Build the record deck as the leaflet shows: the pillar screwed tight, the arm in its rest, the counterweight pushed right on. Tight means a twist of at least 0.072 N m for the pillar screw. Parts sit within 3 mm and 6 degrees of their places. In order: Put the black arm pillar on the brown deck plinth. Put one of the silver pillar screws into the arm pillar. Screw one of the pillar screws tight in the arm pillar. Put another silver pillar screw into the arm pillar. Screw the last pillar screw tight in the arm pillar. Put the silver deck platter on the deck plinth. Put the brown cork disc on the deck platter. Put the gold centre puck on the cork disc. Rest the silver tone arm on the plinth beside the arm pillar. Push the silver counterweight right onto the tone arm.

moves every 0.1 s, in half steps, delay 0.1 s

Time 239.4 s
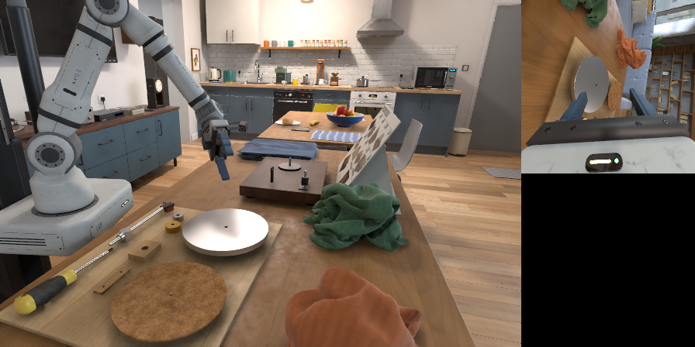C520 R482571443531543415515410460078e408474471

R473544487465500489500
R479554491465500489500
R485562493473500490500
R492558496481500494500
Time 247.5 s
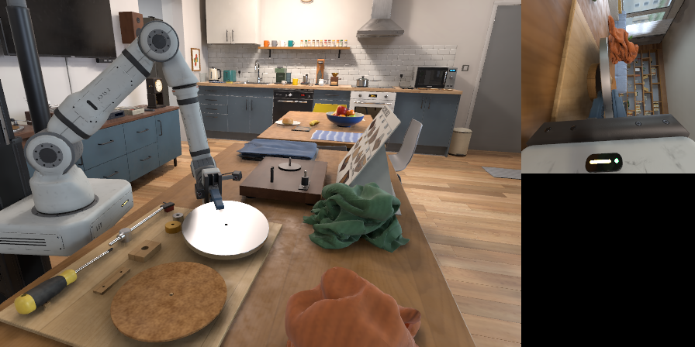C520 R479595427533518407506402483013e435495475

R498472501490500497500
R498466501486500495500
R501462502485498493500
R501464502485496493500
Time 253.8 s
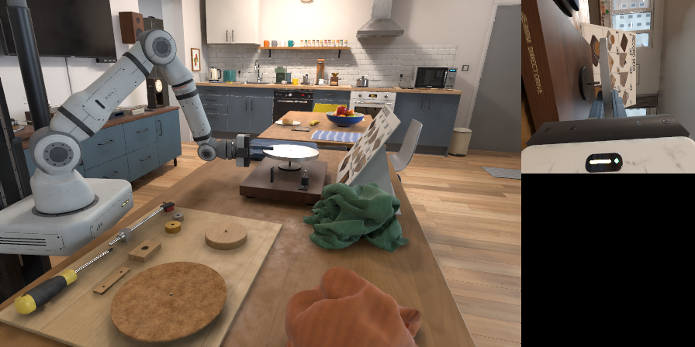C520 R515583523600501495501400503013e425498502

hold
R499494498501500492500
R499492498503500490500
hold
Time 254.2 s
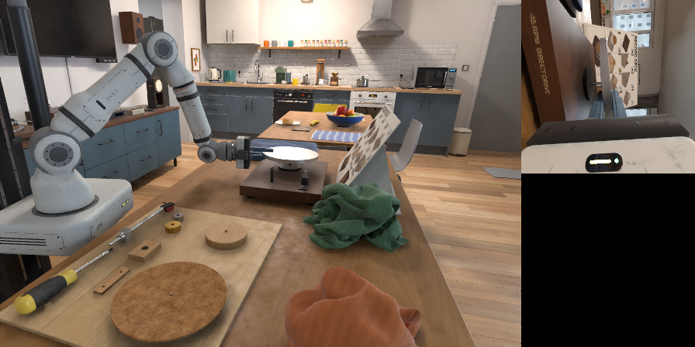C520 R515583523600501495501400502013e425498502

R500492500501500492500
hold
hold
hold
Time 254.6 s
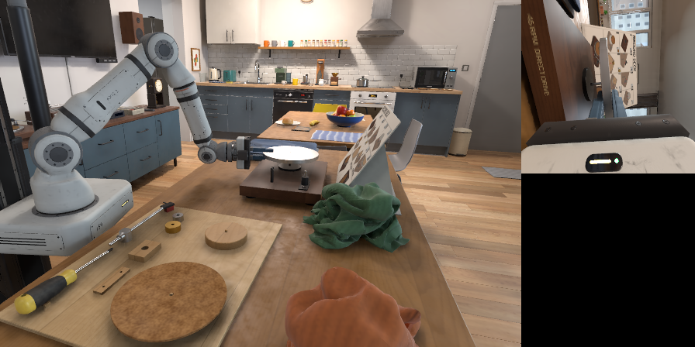C520 R516583523600500495500400501013e426499502

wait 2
R497492500503500493500
R498494501
R498496501
R500498500
R500498500
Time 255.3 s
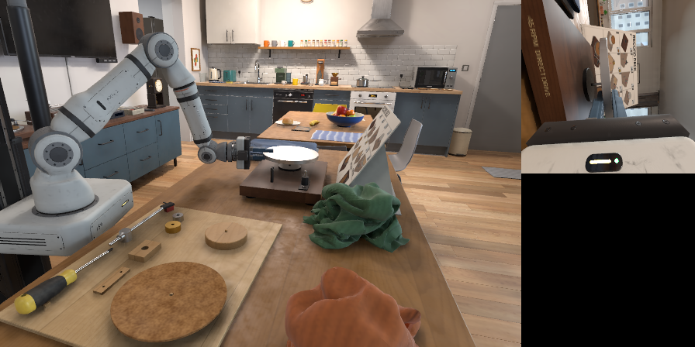C520 R515584524600500495500400500013e426499502

R500498500
hold
R497496500
R497496500
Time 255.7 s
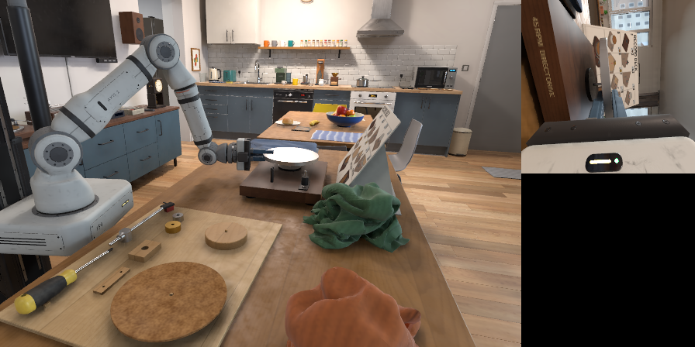C520 R516585524600500495500400500013e426500503

R497498500
R500496500
R499496498
R499496498
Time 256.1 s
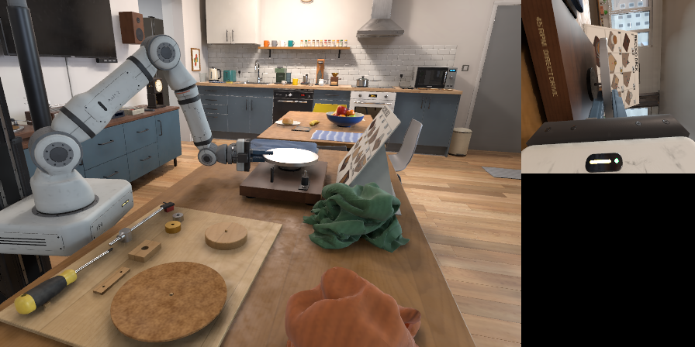C520 R515586524600500495500400500013e427501503

R499498498
R500498500
R500498500
hold
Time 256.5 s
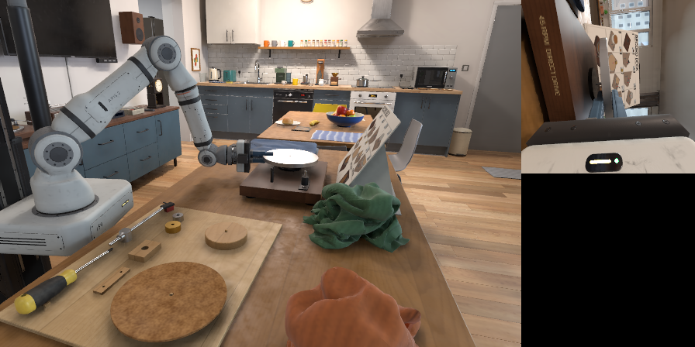C520 R515587523600500495500400500013e427501504

R498498501
R499496498
R500494500
hold
